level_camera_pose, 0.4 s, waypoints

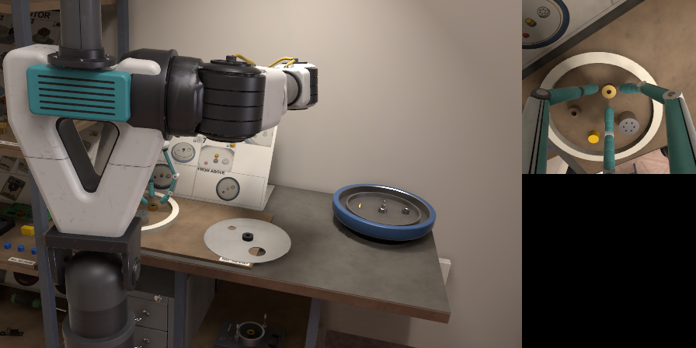R -240 589 1207, 0 100 0, 32 0 -95, 39, tips 0 -26 200, 22 13 199, -22 13 199. Base. Camera 633, 3 38 92, 100 -8 0
R440647552500600500532500405039t500500500i500500500m500500500 B500500500

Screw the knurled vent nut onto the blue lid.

R440653552500600500532500405040
